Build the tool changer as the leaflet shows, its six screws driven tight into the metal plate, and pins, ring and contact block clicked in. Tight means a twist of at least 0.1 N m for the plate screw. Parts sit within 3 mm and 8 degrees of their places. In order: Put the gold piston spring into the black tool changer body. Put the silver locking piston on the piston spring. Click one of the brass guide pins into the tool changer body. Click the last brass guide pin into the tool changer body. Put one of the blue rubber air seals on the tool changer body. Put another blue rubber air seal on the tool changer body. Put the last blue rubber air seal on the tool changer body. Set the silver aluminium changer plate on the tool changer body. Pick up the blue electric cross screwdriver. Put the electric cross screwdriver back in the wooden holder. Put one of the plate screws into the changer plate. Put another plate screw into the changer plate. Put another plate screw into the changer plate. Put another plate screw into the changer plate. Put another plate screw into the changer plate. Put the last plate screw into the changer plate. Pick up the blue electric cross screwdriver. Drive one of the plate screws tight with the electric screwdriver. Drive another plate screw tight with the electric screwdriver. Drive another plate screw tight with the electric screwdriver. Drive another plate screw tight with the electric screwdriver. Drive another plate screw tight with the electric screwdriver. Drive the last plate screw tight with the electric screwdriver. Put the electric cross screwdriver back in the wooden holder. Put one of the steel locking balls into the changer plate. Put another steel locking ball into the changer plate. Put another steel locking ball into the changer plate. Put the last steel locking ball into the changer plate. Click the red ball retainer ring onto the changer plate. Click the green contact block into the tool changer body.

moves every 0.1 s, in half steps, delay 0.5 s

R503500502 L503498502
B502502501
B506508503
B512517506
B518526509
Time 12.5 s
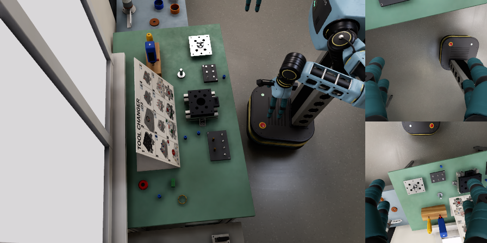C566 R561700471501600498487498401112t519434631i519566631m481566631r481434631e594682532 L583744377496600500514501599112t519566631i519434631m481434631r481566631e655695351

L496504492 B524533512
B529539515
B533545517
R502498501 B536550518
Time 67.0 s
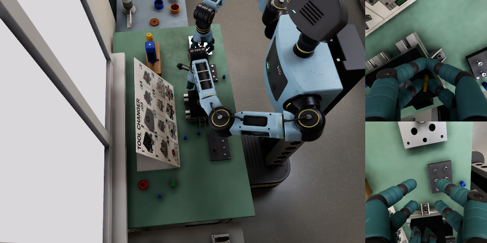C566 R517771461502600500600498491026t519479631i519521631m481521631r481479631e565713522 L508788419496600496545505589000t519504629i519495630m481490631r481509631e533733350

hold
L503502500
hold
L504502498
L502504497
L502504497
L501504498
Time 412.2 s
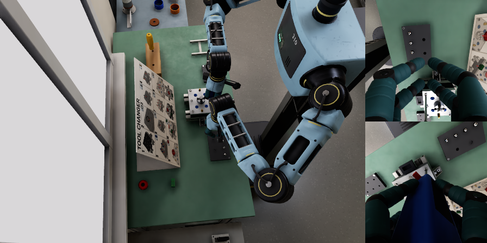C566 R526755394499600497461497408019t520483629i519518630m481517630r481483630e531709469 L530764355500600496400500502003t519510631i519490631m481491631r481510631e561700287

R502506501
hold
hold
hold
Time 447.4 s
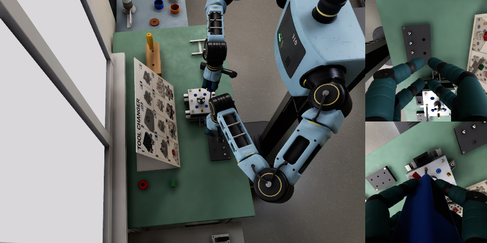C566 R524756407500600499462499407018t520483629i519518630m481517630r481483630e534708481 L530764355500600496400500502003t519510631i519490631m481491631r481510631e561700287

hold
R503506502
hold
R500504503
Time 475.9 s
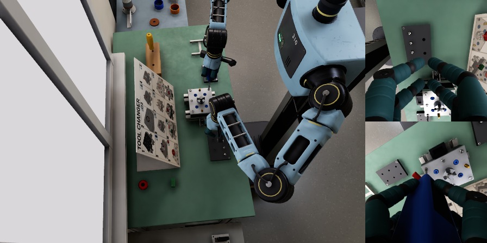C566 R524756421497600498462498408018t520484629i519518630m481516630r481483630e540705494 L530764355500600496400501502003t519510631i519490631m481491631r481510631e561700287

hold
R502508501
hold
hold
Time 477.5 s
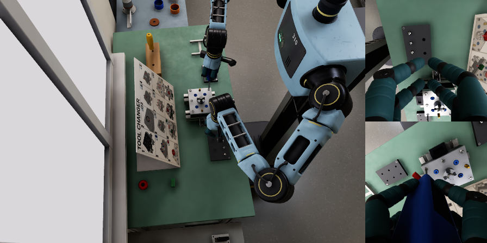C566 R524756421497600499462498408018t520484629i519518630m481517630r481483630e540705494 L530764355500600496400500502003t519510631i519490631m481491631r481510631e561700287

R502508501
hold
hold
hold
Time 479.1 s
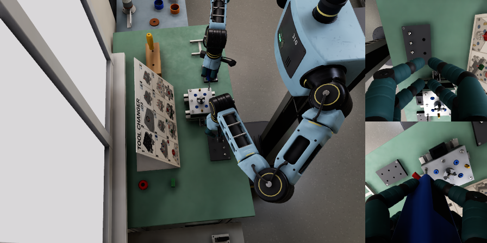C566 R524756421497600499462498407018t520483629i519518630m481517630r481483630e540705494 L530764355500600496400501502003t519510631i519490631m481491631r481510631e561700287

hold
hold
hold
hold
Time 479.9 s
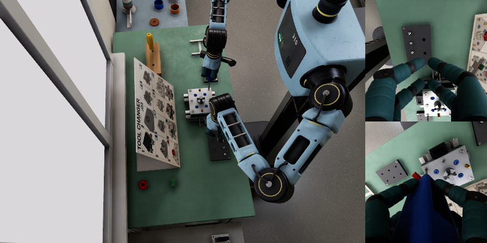C566 R524756421497600499462498408018t520484629i519518630m481517630r481483630e540705494 L530764355500600496400500502003t519510631i519490631m481491631r481510631e561700287

hold
hold
R502500501500500500500
hold
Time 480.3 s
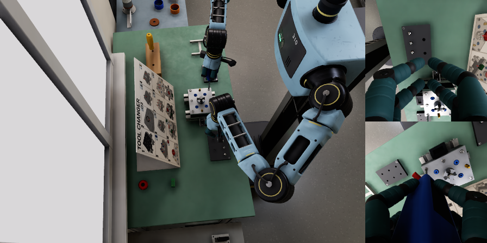C566 R524756421497600499462498408018t520484629i519518630m481517630r481483630e540705494 L530764355500600496400500502003t519510631i519490631m481491631r481510631e561700287

hold
hold
hold
R503496500500500500500
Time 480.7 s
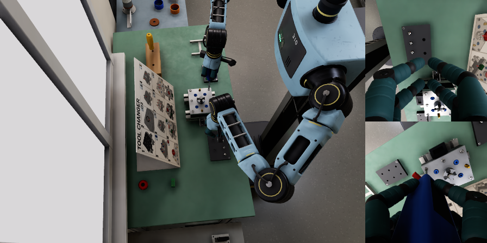C566 R524756421498600498462498408018t520484629i519518630m481517630r481483630e540705494 L530764355500600496400501502003t519510631i519490631m481491631r481510631e561700287

hold
hold
hold
hold
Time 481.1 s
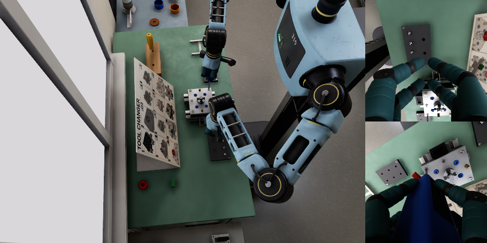C566 R524756421498600498463498407018t520484629i519518630m481517630r481483630e540705494 L530764355500600496400501502003t519510631i519490631m481491631r481510631e561700287

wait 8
R503496502
hold
hold
hold
R503496500
hold
hold
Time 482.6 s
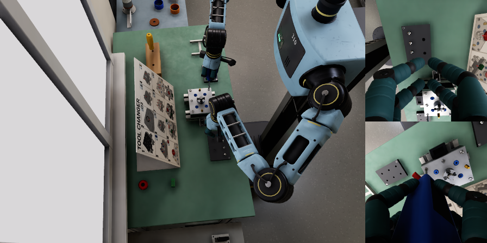C566 R523756421498600498463498407018t520484629i519518630m481517630r481483630e540705494 L530764355500600496400501502003t519510631i519490631m481491631r481510631e561700287

R502494501
R502488501
R502478501
R498472499
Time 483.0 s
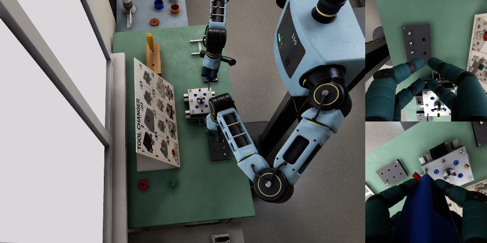C566 R524756421498600498463498407018t520484629i519518630m481517630r481483630e540705494 L530764355500600496400501502003t519510631i519490631m481491631r481510631e561700287

R491470498
R480474497
R470484497
R464492498
R462496497500502500500
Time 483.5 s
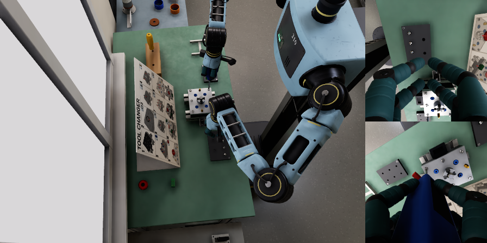C566 R523754421498600498463498407018t520484629i519518630m481517630r481483630e540704494 L530764355500600496400501502003t519510631i519490631m481491631r481510631e561700287

R462496497
R465498496
R465498496
R465498496
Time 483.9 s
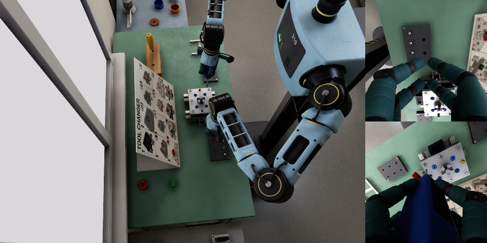C566 R519750420498600498463498407018t520484629i519518630m481517630r481483630e538703493 L530764355500600496400501502003t519510631i519490631m481491631r481510631e561700287

R462498497500500500500
R465498496
R470500497
R477504498
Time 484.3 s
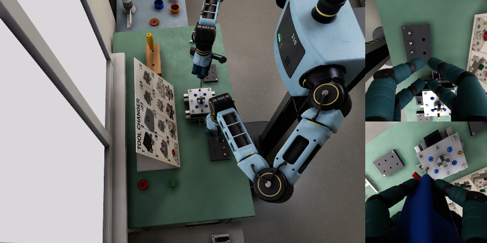C566 R512750420499600498462498408018t520484629i519518630m481517630r481483630e536703491 L530764355500600496400501502003t519510631i519490631m481491631r481510631e561700287

R484508498
R491508498
R496506499
hold
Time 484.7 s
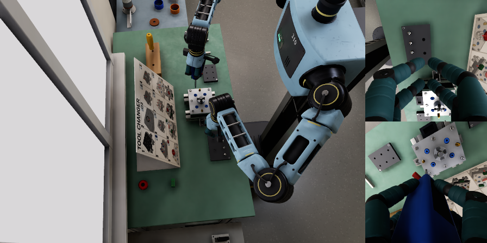C566 R506750419499600499462498408018t520484629i519518630m481517630r481483630e535702489 L530764355500600496400501502003t519510631i519490631m481491631r481510631e561700287

hold
hold
hold
R500498500
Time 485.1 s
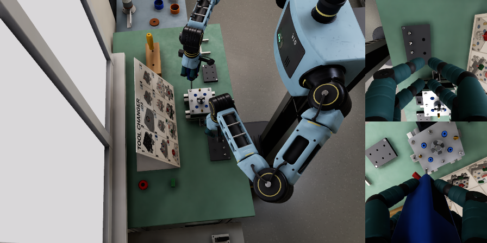C566 R503752419499600498462498408018t520484629i519518630m481516630r481483630e534703488 L530764355500600496400501502003t519510631i519490631m481491631r481510631e561700287

hold
hold
R501496498
hold
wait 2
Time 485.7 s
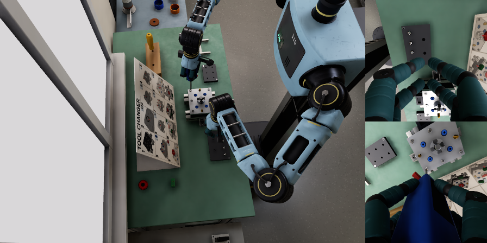C566 R502753419499600498462498408018t520484629i519518630m481516630r481483630e534703487 L530764355500600496400501502003t519510631i519490631m481491631r481510631e561700287

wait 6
R504496501
hold
R504494501
hold
hold
hold
hold
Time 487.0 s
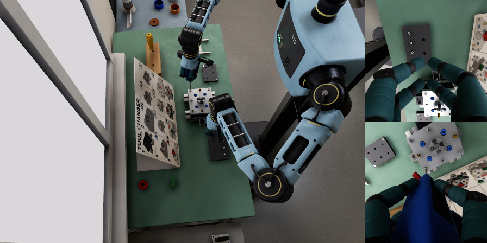C566 R502752418499600498462498408018t520484629i519518630m481516630r481483630e534703487 L530764355500600496400501502003t519510631i519490631m481491631r481510631e561700287

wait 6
R502500501
hold
R503502500
hold
R503500500
R502500501
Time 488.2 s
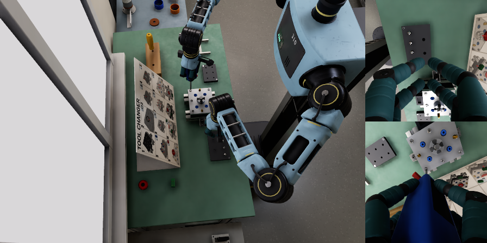C566 R502752418499600498462498408018t520484629i519518630m481516630r481483630e534703487 L530764355500600496400501502003t519510631i519490631m481491631r481510631e561700287

R502502501
hold
R503500500
R503500500
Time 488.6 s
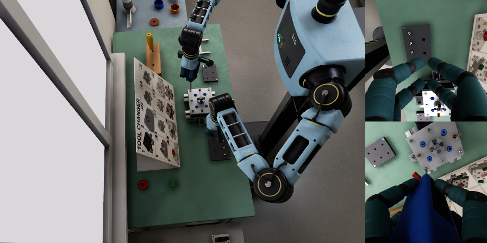C566 R502753418499600499462498408018t520484629i519518630m481516630r481483630e534703487 L530764355500600496400501502003t519510631i519490631m481491631r481510631e561700287

hold
R504502501
hold
R504502501
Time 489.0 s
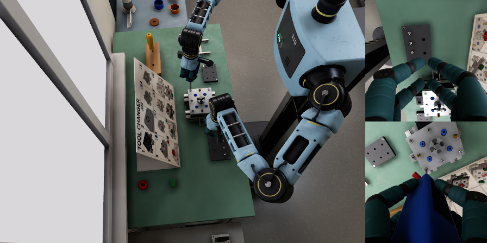C566 R502753418499600499462498408018t520484629i519518630m481516630r481483630e534703487 L530764355500600496400501502003t519510631i519490631m481491631r481510631e561700287

hold
R502496501
hold
hold
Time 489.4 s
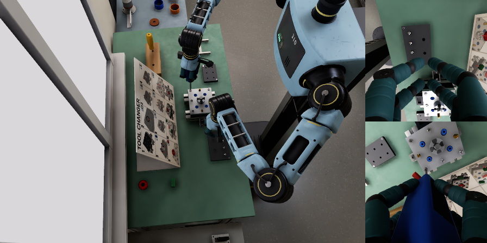C566 R502754418499600499462498408018t520484629i519518630m481517630r481483630e534703487 L530764355500600496400501502003t519510631i519490631m481491631r481510631e561700287

hold
hold
hold
R503498500
R503500500
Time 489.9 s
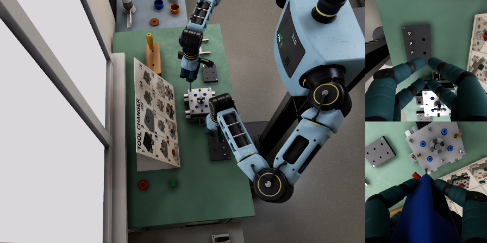C566 R502754418498600499462498408018t520484629i519518630m481516630r481483630e534703487 L530764355501600496400501502003t519510631i519490631m481491631r481510631e561700287

hold
R503502500
hold
R503500500
hold
R502498501
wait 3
R503500500
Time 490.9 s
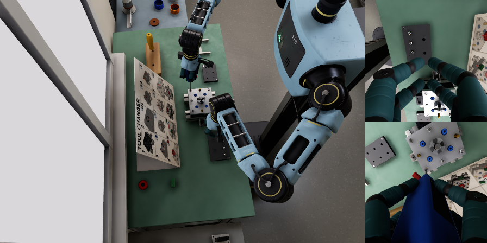C566 R502754418499600499462498408018t520484629i519518630m481516630r481483630e534703487 L530764355500600496400501502003t519510631i519490631m481491631r481510631e561700287

hold
hold
R503498500
hold
hold
R502496501500500500500
R502494501
R502492501
R503490500
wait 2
R502496501
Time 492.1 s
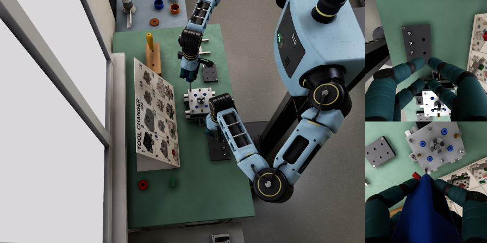C566 R502754418499600499462499408018t520484629i519518630m481516630r481483630e534703487 L530764355500600496400501502003t519510631i519490631m481491631r481510631e561700287

R502496501
hold
hold
hold
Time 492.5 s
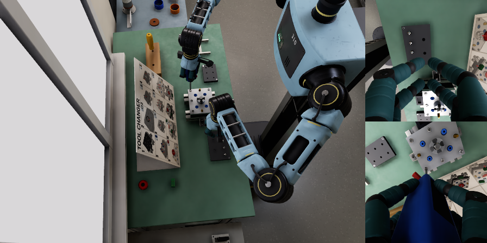C566 R502753418499600499462498408018t520484629i519518630m481516630r481483630e534703487 L530764355500600496400501502003t519510631i519490631m481491631r481510631e561700287

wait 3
R504498498502500501500
R510498493505500504500
R513498490506500505500
R515496486508500506500
R513496490505500506500
R510496493504500505500
hold
R504498501
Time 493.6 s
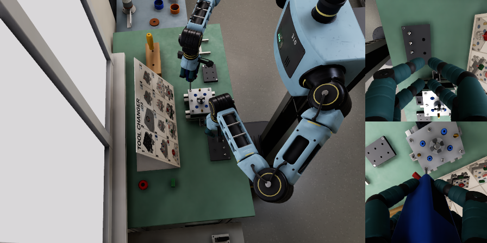C566 R502753418498600500462499408018t520484629i519518630m481516630r481483630e533703486 L530764355500600496400501502003t519510631i519490631m481491631r481510631e561700287

hold
hold
hold
hold
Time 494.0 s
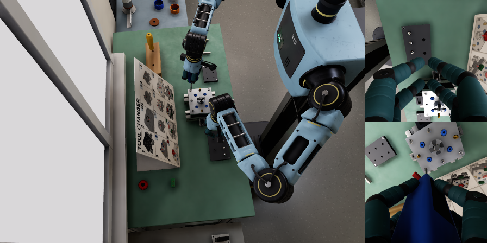C566 R504753416494600504462501408018t520484629i519518630m481516630r481483630e533704484 L530764355500600496400501502003t519510631i519490631m481491631r481510631e561700287

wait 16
R502496501
hold
hold
hold
hold
hold
hold
hold
R502500501
hold
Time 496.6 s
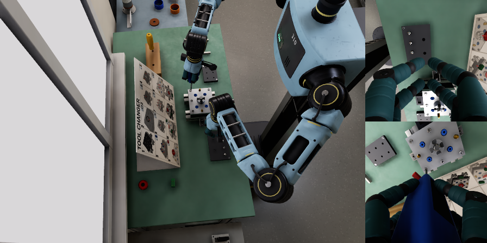C566 R504753416494600504462501408018t520484629i519518630m481516630r481483630e533703484 L530764355500600496400501502003t519510631i519490631m481491631r481510631e561700287

R502502501
R504500501
R504502501
hold
R503502500
R502496501
hold
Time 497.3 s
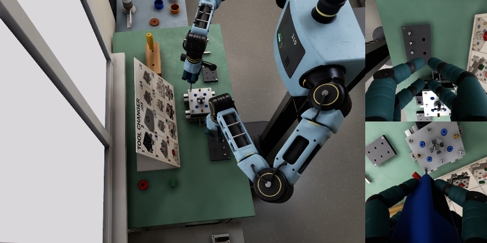C566 R504754416494600504462501408018t520484629i519518630m481516630r481483630e533704484 L530764355500600496400501502003t519510631i519490631m481491631r481510631e561700287

hold
hold
hold
R503498500
R503502500
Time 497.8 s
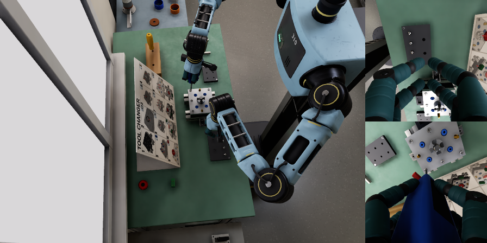C566 R504754416494600504462501408018t520484629i519518630m481516630r481483630e533704484 L530764355500600496400501502003t519510631i519490631m481491631r481510631e561700287

R503506500
R502508501
hold
R502506501
hold
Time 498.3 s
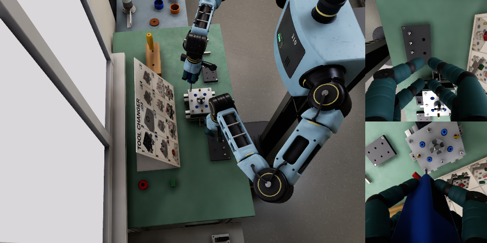C566 R504754416494600504462501408018t520484629i519518630m481516630r481483630e533704484 L530764355500600496400501502003t519510631i519490631m481491631r481510631e561700287

R503504502
hold
hold
R503502500
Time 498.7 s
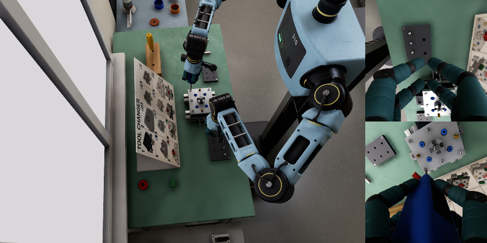C566 R504754416493600504462501408018t520484629i519518630m481517630r481483630e533704484 L530764355500600496400500502003t519510631i519490631m481491631r481510631e561700287

hold
R503496500500500500500
hold
hold
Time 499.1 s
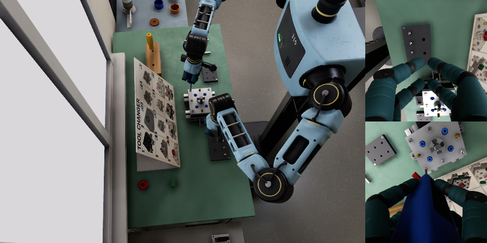C566 R504754416494600504462502408018t520484629i519518630m481516630r481483630e533704484 L530764355501600496400501502003t519510631i519490631m481491631r481510631e561700287

hold
hold
R502500501
R502504501
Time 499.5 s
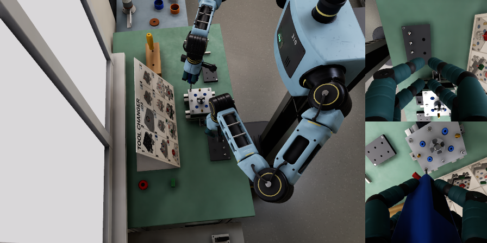C566 R504754416494600505462502408018t520484629i519518630m481516630r481483630e533704484 L530764355500600496400501502003t519510631i519490631m481491631r481510631e561700287

R503508500
R502510501
R502508501
hold
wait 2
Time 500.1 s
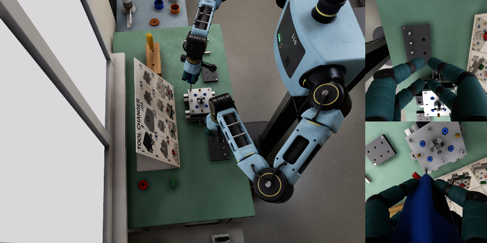C566 R504754416494600505462502408018t520484629i519518630m481516630r481483630e533704484 L530764355500600496400500502003t519510631i519490631m481491631r481510631e561700287

hold
hold
hold
R503508502
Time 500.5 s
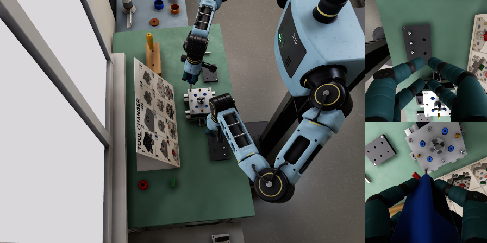C566 R504755416493600505462502408018t520484629i519518630m481516630r481483630e533704484 L530764355500600496400500502003t519510631i519490631m481491631r481510631e561700287

R500508503498500499500
hold
hold
hold
